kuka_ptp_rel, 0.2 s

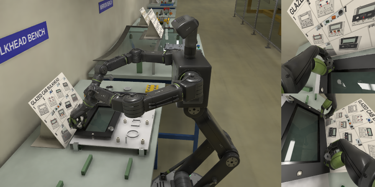R joints 85 32 -92 77 94 -48 -11, 588 -86 81, 0 0 -100, 59 81 0, 19, tips 12 29 124, 24 62 125, 5 64 125, -10 42 56, -22 42 51. L joints 86 31 -94 82 52 -70 73, 626 162 82, 0 0 -100, -97 -24 0, 18, tips 22 -29 124, 24 -64 125, 5 -61 124, -10 -43 56, -22 -42 51. Torso joints 432. Base. Camera 291 1362 846, 0 -90 -43, -100 1 -1

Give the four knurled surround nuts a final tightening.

R: PTP_REL {A1 0.67, A2 0.52, A3 -1.46, A4 1.98, A5 -3.35, A6 1.66, A7 6.70}
R: GRIP(4.6)
L: PTP_REL {A1 0.54, A2 0.53, A3 -0.86, A4 -0.33, A5 1.69, A6 2.57, A7 -3.67}
L: GRIP(3.8)
L: SET_thumb({thumb_x -1.9, thumb_y -0.2, thumb_z -0.1})
